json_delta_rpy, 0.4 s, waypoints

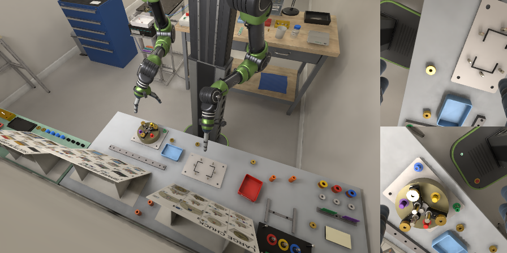R 291 -195 1033, 0 1 -100, -88 47 1, 126, tips 0 -75 145, 12 74 147, -12 74 147. L 302 199 1014, -1 0 -100, 94 34 -1, 126, tips 0 75 145, 12 -74 147, -12 -74 147. Base. Camera 762 405 1808, -48 -32 -81, -50 86 -4

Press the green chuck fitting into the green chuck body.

{"right": {"position": {"x": -1.4, "y": -47.3, "z": 7.0}, "rotation": {"roll": -0.6, "pitch": 0.1, "yaw": -14.7}, "thumb": {"thumb_x": 0.0, "thumb_y": 0.4, "thumb_z": -0.1}, "index": {"index_x": 0.0, "index_y": -0.1, "index_z": 0.1}, "middle": {"middle_x": 0.0, "middle_y": -0.2, "middle_z": 0.1}}, "left": {"position": {"x": 0.2, "y": 0.2, "z": -0.2}, "thumb": {"thumb_x": 0.0, "thumb_y": -0.6, "thumb_z": 0.5}, "index": {"index_x": 0.0, "index_y": 1.0, "index_z": 0.3}, "middle": {"middle_x": 0.0, "middle_y": 0.1, "middle_z": 0.1}}, "base": {"forward": -0.1, "left": 0.1, "turn_left": 0.0}}
